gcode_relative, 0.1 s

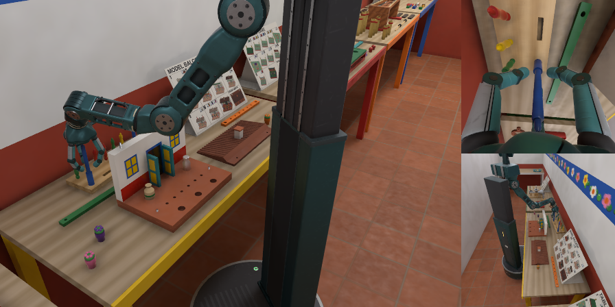R 496 -301 102, 0 0 -100, -26 97 0, 36, tips 0 -27 153, 23 13 153, -22 13 153. Base. Camera 424 821 774, -30 -79 -53, -94 35 0

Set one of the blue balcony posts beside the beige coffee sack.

G91 G1 X0.0 Y0.0 Z0.0 A0.0 B0.0 C0.0 S26.4
M100 (thumb) 0.0 2.0 0.0
M100 (index) -2.0 -1.0 0.0
M100 (middle) 2.0 -2.0 0.0
